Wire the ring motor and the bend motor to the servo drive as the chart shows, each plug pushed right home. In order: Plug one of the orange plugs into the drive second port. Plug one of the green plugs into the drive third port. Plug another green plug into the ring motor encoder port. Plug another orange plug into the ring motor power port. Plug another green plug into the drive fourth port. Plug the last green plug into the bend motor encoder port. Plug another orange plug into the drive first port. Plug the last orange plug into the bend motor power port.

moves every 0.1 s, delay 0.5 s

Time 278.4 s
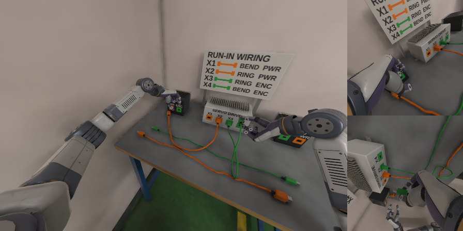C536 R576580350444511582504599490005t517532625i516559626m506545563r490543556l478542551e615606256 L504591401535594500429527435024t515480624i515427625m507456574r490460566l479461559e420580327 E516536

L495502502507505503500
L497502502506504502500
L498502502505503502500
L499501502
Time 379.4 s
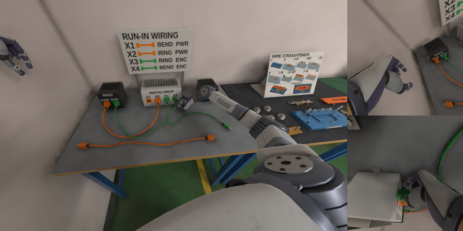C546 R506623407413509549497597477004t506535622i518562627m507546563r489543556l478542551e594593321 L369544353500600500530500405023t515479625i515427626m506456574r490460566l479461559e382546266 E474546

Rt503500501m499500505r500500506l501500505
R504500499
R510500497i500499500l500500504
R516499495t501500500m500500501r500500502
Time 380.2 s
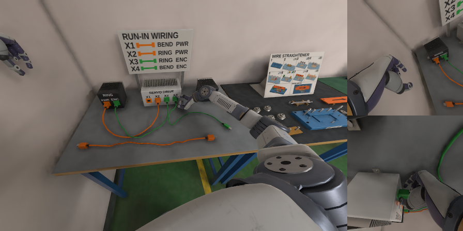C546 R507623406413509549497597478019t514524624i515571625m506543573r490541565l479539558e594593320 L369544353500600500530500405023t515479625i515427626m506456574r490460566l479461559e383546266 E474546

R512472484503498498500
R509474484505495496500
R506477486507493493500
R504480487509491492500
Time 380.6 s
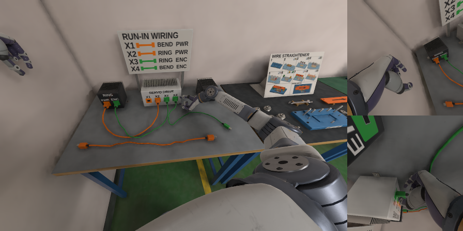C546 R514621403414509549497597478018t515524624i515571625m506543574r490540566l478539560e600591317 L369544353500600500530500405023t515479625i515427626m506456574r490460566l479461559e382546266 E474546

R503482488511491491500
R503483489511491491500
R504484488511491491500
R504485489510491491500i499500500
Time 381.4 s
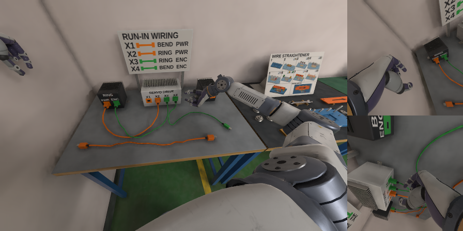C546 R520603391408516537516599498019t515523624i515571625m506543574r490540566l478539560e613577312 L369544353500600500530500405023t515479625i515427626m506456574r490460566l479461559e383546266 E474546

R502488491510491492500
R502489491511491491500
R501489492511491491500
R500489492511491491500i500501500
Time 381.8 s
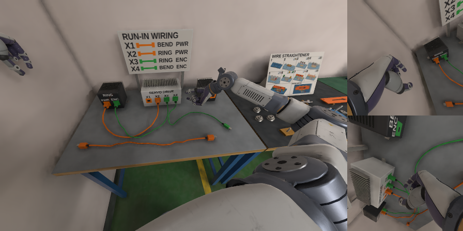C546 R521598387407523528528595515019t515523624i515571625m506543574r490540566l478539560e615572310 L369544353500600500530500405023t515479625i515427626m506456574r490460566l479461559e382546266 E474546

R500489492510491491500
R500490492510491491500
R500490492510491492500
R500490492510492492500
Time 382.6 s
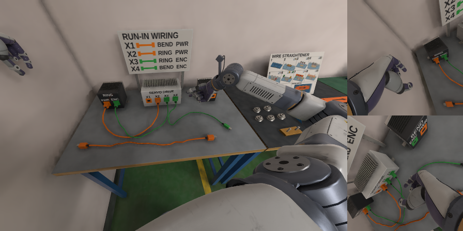C546 R522590379409540514541577549021t515522624i515572625m506543574r490540566l478539560e618565308 L369544353500600500530500405023t515479625i515427626m506456574r490460566l479461559e383546266 E474546

R498491493510491491500
R497492493510491492500
R497492494510491492500
R496493494510492492500i500501500
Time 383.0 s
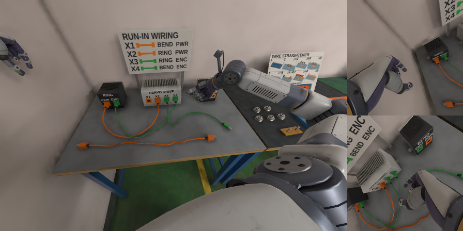C546 R522586376413549509543563565021t515522624i515572625m506543574r490540566l478539560e619563307 L369544353500600500530500405023t515479625i515427626m506456574r490460566l479461559e383546266 E474546

R496494494510492492500
R496496494509493492500
R497496496508493493500
R497496496507494495500t501499500
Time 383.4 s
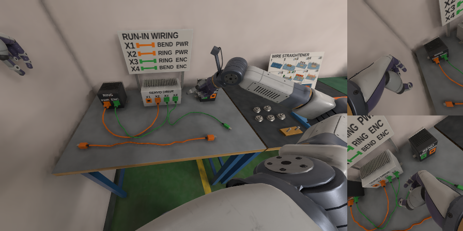C546 R521583373419558506540547578021t514521624i515572625m506543574r490540566l478539560e619562307 L369544353500600500530500405023t515479625i515427626m506456574r490460566l479461559e382546266 E474546

R497497497506495495500
R498498497505496496500
R498499498503497497500
R498500498502498498500
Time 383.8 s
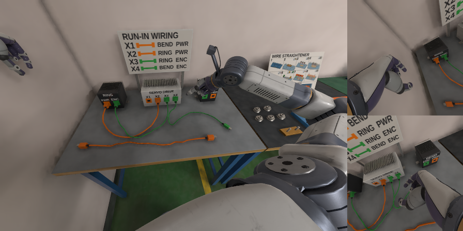C546 R520581370426566506536532588022t514521624i515573625m506543574r490540566l478539560e619562308 L369544353500600500530500405023t515479625i515427626m506456574r490460566l479461559e383546266 E474546

R499500499
hold
hold
B499497497
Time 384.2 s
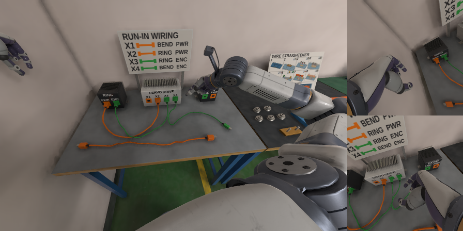C546 R519580369429570507532522592023t515520624i515573625m506543574r490540566l478539560e618562308 L369544353500600500530500405023t515479625i515427626m506456574r490460566l479461559e383546266 E474546

B496488489
B491474478
B487462467
B485451458
B485445453
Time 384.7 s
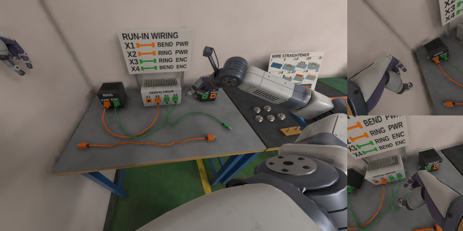C546 R519580369430571507531521593023t515520624i515573625m506543574r490540566l478539560e618563308 L369544353500600500530500405023t515479625i515427626m506456574r490460566l479461559e382546266 E474546

B486442451
B489443452
B492448456
B495456462
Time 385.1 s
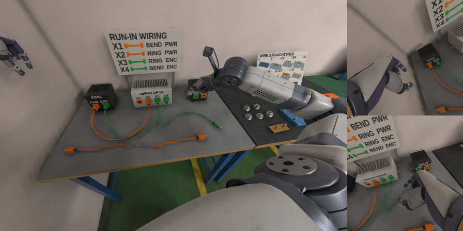C546 R520580369431572507531521593023t515520624i515573625m506543574r490540566l478539560e620563309 L369545353501600500530500405023t515479625i515427626m506456574r490460566l479461559e384546266 E474546

B497468472
R496499499 B498481483
B500493494
hold
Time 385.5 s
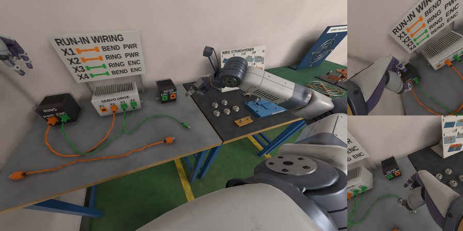C546 R519580369430571507531521593023t515520624i515573625m506543574r490540566l478539560e618562308 L369544353500600500530500405023t515479625i515427626m506456574r490460566l479461559e382546266 E474546

hold
hold
hold
hold
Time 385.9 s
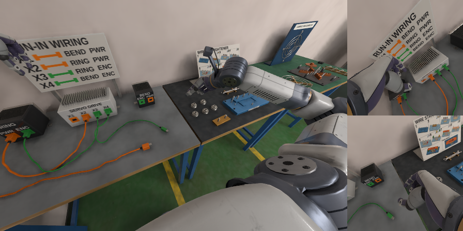C546 R519581369430571507530521593023t515520624i515573625m506543574r490540566l478539560e617562308 L368544353499600500530500405023t515479625i515427626m506456574r490460566l479461559e381546265 E474546

hold
hold
hold
hold
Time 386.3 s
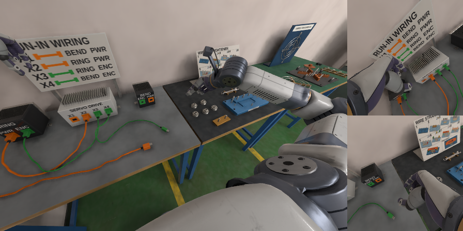C546 R519580369430571507531521593023t515520624i515573625m506543574r490540566l478539560e619563309 L369544353500600500530500405023t515479625i515427626m506456574r490460566l479461559e383546266 E474546

hold
B500499498
B500493487
B500485469
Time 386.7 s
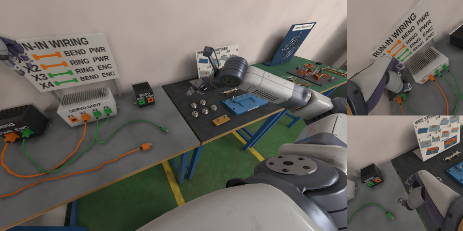C546 R519580369430571507531521593023t515520624i515573625m506543574r490540566l478539560e618563309 L369544353500600500530500405023t515479625i515427626m506456574r490460566l479461559e383546266 E474546

B499476453
B500471444
B502470441
B503473447
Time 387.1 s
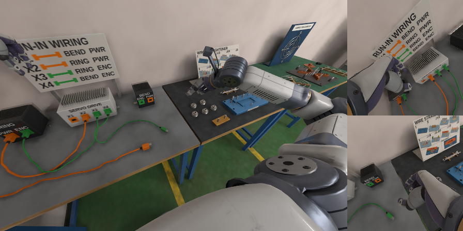C546 R519580369430571507531521593023t515520624i515573625m506543574r490540566l478539560e618563309 L369544353500600500530500405023t515479625i515427626m506456574r490460566l479461559e382546266 E474546

B503480460
B502490478
hold
hold
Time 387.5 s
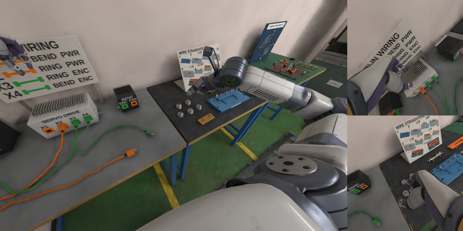C546 R519580369430571507531521593023t515520624i515573625m506543574r490540566l478539560e618563309 L369544353500600500530500405023t515479625i515427626m506456574r490460566l479461559e383546266 E474546

hold
hold
hold
E502500
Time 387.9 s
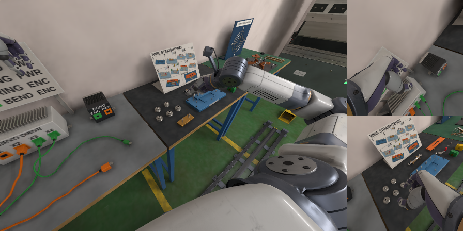C546 R519580369430571507531521593023t515520624i515573625m506543574r490540566l478539560e617562308 L368544353499600499530500405023t515479625i515427626m506456574r490460566l479461559e381546265 E474546

E518500
E547500
E581500
L500500500 E608500
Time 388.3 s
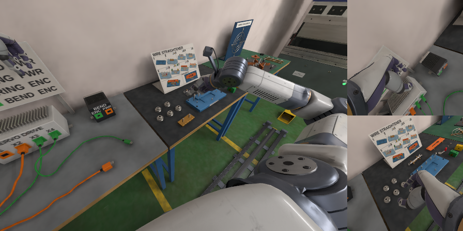C546 R519580369430571507531521593023t515520624i515573625m506543574r490540566l478539560e619563309 L369544353500600500530500405023t515479625i515427626m506456574r490460566l479461559e383546266 E474546

E620500
E614500
E591500
E556500
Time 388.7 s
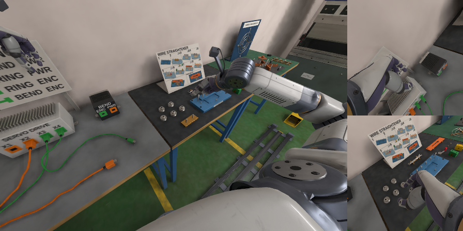C546 R529580367431571512537521590023t515520624i515573625m506543574r490540566l478539560e624563300 L378544362500600500524500403023t515479625i515427626m506456574r490460566l479461559e385546274 E478546

hold
hold
hold
hold
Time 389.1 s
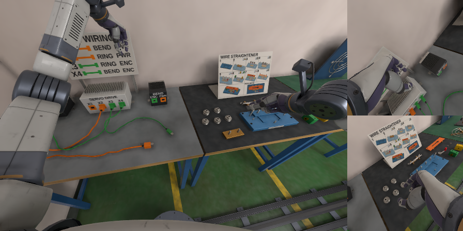C546 R589580339444571543575521563023t515520624i515573625m506543574r490540566l478539560e641563235 L452544404500600500476500403023t515479625i515427626m506456574r490460566l479461559e418546323 E506546

hold
hold
L502504495499501499500
L505509490498502497500
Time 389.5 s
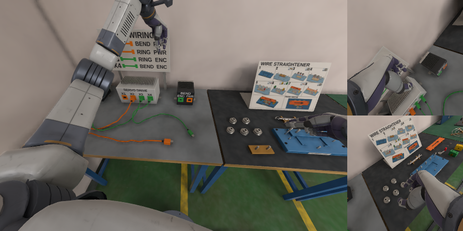C546 R608580320454571553586521547023t515520624i515573625m506543574r490540566l478539560e639563208 L486544410500600500458500409023t515479625i515427626m506456574r490460566l479461559e437546337 E517546

L507515484496504496500
L508518480495505494500
L510522476494506493500
L512524474494506492500
L513525473494507492500
L514526473493507492500
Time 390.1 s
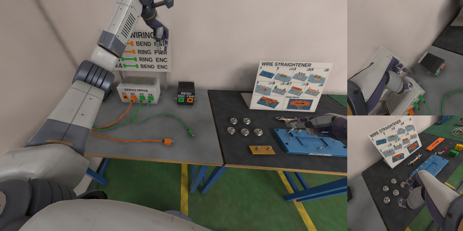C546 R608580319454571553586521547023t515520624i515573625m506543574r490540566l478539560e639563208 L488546408502600499456500410023t515479625i515427626m506456574r490460566l479461559e436549337 E517546

L514526473493507492500
L514526474493508492500i500501500
L515528474493508492500
L515530474493507492500
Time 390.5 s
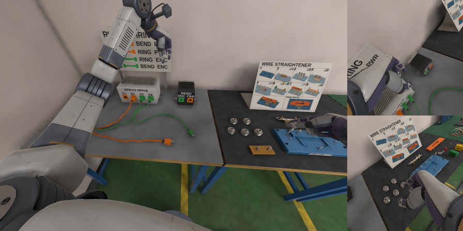C546 R608580319454571553586521547023t515520624i515573625m506543574r490540566l478539560e639563207 L492554399510599491449498414023t515479625i515427626m506456574r490460566l479461559e432559336 E517546

L515530474493507492500
L514530475493507492500t500499500i500501500
L514529475494506493500
L514528474494505494500
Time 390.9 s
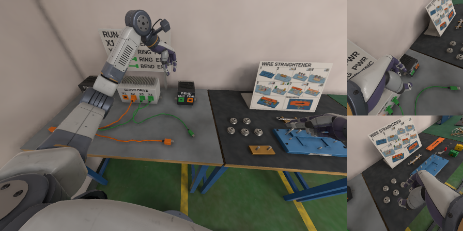C546 R608580319454571553586521547023t515520624i515573625m506543574r490540566l478539560e639563207 L498564387520596481440497420023t515479625i515427626m506456574r490460566l479461559e429571334 E517546

L517528474495505494500
L519528474496505495500
L520529474496504495500
L519530474496504495500
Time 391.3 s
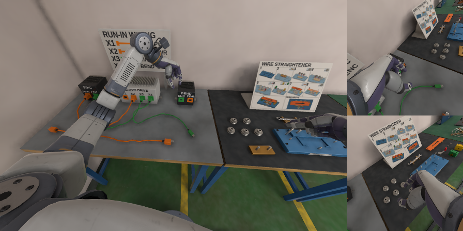C546 R608580319454571553586521547023t515520624i515573625m506543574r490540566l478539560e639563208 L504576376528591470432497426023t515479625i515427626m506456574r490460566l479461559e427583330 E517546

L518532476496504495500
L516532479496504496500i500501500
L513533482496504496500
L510533485496504496500
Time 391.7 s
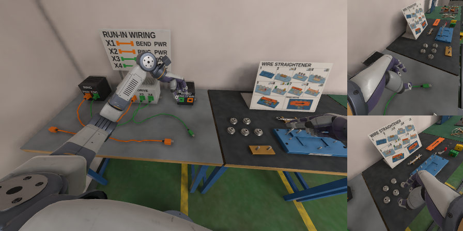C546 R608580319454571553586521547023t515520624i515573625m506543574r490540566l478539560e639563208 L511588365532587462427497432022t515479625i515428626m506456574r490460566l479461559e427594324 E517546

L507534488498503497500
L506533491499501498500t500499500
L505531493
L503526495
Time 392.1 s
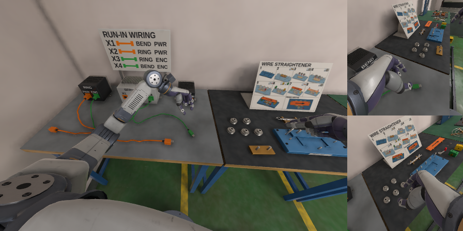C546 R608580319454571553586521547023t515520624i515573625m506543574r490540566l478539560e639563208 L519600355536582455423499436022t515479625i515428626m506456574r490460566l479461559e428604318 E517546

L501522497
L500516499
L500509499
L500503500
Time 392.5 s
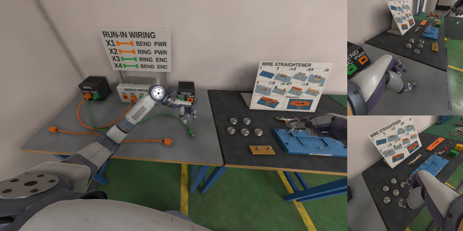C546 R608580319454571553586521547023t515520624i515573625m506543574r490540566l478539560e639563208 L522613350537579451421500439021t515478625i515429626m506456574r490460566l479461559e428612312 E517546

hold
hold
hold
hold
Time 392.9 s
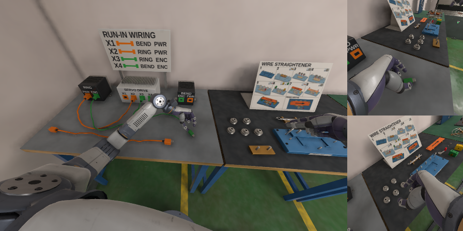C546 R608580319454571553586521547023t515520624i515573625m506543574r490540566l478539560e639563208 L523623349538579451421500439021t515478625i515429626m506456574r490460566l479461559e427615308 E517546

hold
L499499500
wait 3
Le494493505
Le485485510
Le481479514
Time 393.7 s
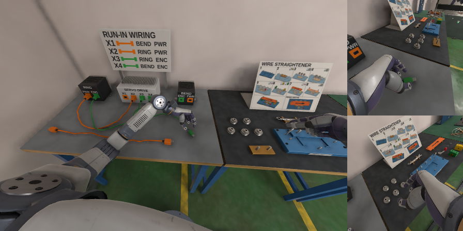C546 R608580319454571553586521547023t515520624i515573625m506543574r490540566l478539560e639563208 L523623349538579451421500439021t515478625i515429626m506456574r490460566l479461559e427615308 E517546

Le481476514
Le482475514
Le484475513
Le489482509
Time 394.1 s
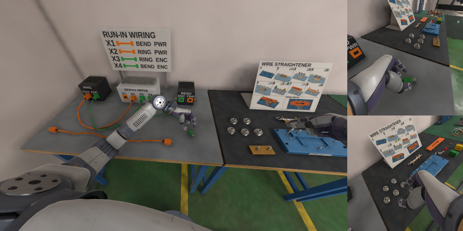C546 R608580319454571553586521547023t515520624i515573625m506543574r490540566l478539560e639563208 L523623349537579451421500439021t515478625i515429626m506456574r490460566l479461559e426614308 E517546

hold
hold
Li500501500
L500502500
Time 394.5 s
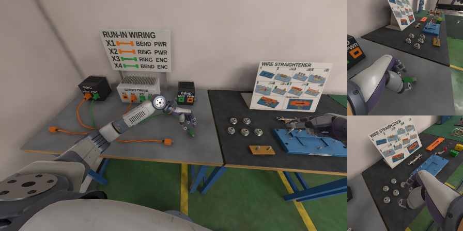C546 R608580319454571553586521547023t515520624i515573625m506543574r490540566l478539560e639563208 L523623349537579451421500439021t515478625i515429626m506456574r490460566l479461559e418605314 E517546

L500505500
L500506500t500499500
L500506499
L500506499
L501507499i500501500
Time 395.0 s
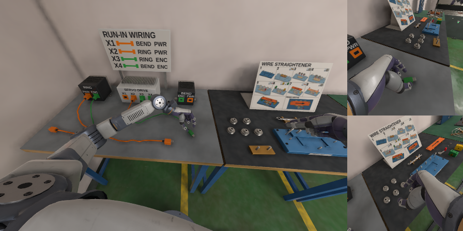C546 R608580319454571553586521547023t515520624i515573625m506543574r490540566l478539560e639563208 L523623349538579451421500439021t515478625i515429626m506456574r490460566l479461559e416601316 E517546

L501507500
L501506500
L500506499
L500506499
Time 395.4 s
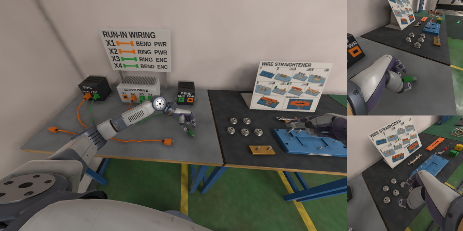C546 R608580319454571553586521547023t515520624i515573625m506543574r490540566l478539560e639563208 L523625349538579451421500439020t515477625i515429626m506456574r490460566l479461559e416601315 E517546

L500506499
L500505500
L500504500
hold
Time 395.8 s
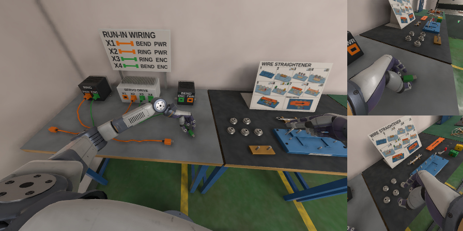C546 R608580319454571553586521547023t515520624i515573625m506543574r490540566l478539560e639563208 L523628348538579451421500439019t515477625i515430626m506456574r490460566l479461559e416602315 E517546

hold
hold
L500501500t500495499i500503499
L500502500t501486497i501512497m500500498r500500498l500500499
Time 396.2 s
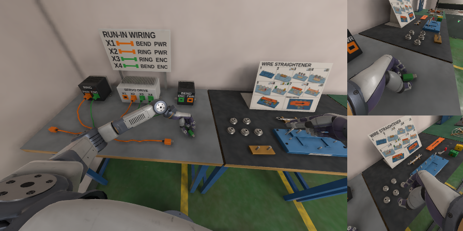C546 R608580319454571553586521547023t515520624i515573625m506543574r490540566l478539560e639563208 L523630348538579451421500439019t515477625i515430626m506456574r490460566l479461559e416603314 E517546

Lt500494500i500505500m500500501r499500500l500501500
Lt499497500m500500501r500500501
Lt500497499i500502499m500500501r500500501
Lt502480493i503520493m500500497r500500498l500499498
Lt504468485i506532485r500500497l501500497
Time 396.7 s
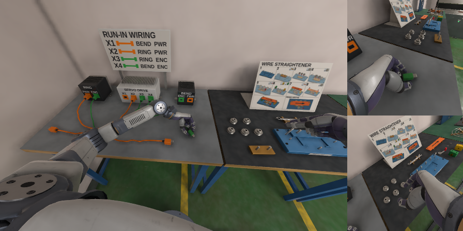C546 R608580319454571553586521547023t515520624i515573625m506543574r490540566l478539560e639563208 L523631348538579451421500439016t515474625i516432625m506456574r490460566l479461559e416603314 E517546

Lt504466483i506533483m500500497r500500497l501500497
Li506531484m500500497r500500497l501499497
Lm500500497r500500497l501500498
Lt504467484i506532484m500500497r500500497l500500498
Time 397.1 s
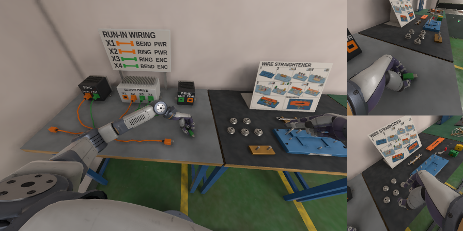C546 R608580319454571553586521547023t515520624i515573625m506543574r490540566l478539560e639563208 L523631348538579451421500439006t515467624i516437624m506456574r490460566l479461559e416604314 E517546

Lm500500497r500500497l500500498
hold
Li506532483m500500497r500499497l500499498
hold
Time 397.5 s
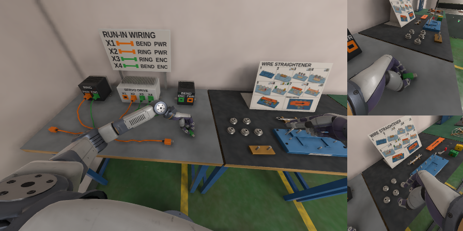C546 R608580319454571553586521547023t515520624i515573625m506543574r490540566l478539560e639563208 L523631348538579451421500439003t515465623i516439624m507456570r490460562l479460555e416604314 E517546

Lm500500497
hold
Lm500499498r499499499l500499499
hold
hold
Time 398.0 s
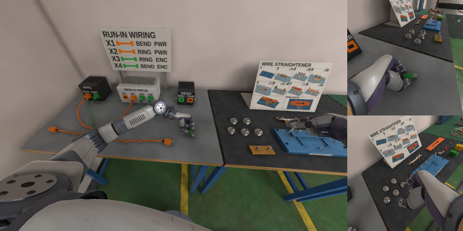C546 R608580319454571553586521547023t515520624i515573625m506543574r490540566l478539560e639563208 L523631348538579451421500439003t515465623i516439624m507456566r490460558l479460552e416604314 E517546

Lr500498499e498494504
Le494485508
Le492478512
L500500500e492476512
Le493476512
Le494476512
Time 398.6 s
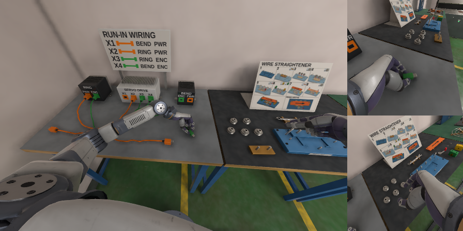C546 R608580319454571553586521547023t515520624i515573625m506543574r490540566l478539560e639563208 L523631348538579451421500439003t515465623i516439624m507455563r490459556l478459551e416604314 E517546

Le496481509
hold
L500500500
hold
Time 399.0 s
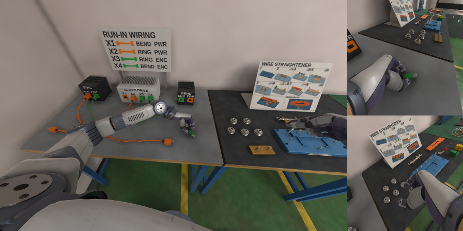C546 R608580319454571553586521547023t515520624i515573625m506543574r490540566l478539560e639563207 L523631348537579451421500439003t515465623i516439624m507455562r490457556l478459551e413596318 E517546

hold
L500492502500499500500
L499484503500497500500
L499478506500494500500
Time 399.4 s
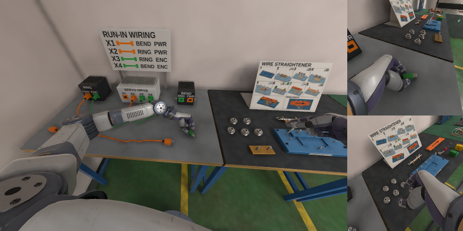C546 R608580319454571553586521547023t515520624i515573625m506543574r490540566l478539560e639563208 L523631348538579451421500439003t515465623i516439624m507455562r490457556l478459551e412589321 E517546

L498478507500492500500
L498480510500489500500
L498483511500486500500
L498486512501484500500
L498488512501483500500
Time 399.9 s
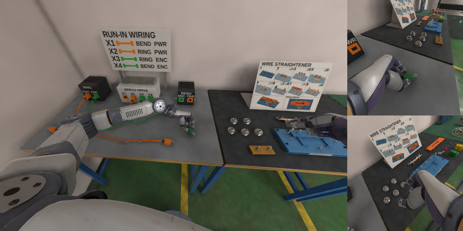C546 R608580319454571553586521547023t515520624i515573625m506543574r490540566l478539560e639563207 L523627349539579452423500437003t515465623i516439624m507455562r490457556l478459551e411588321 E517546

L499490513500483500500e496493501
L499491513500483500500
L498491514500483500500
L498492514500483500500
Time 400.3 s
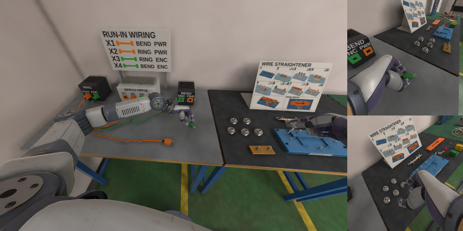C546 R608580319454571553586521547023t515520624i515573625m506543574r490540566l478539560e639563207 L522619353546579459434500425003t515465623i516439624m507455562r490457556l478459551e408583322 E517546

L499493514500483500500
L500495513500483500500
L500496513501483500500
L500498511501483501500
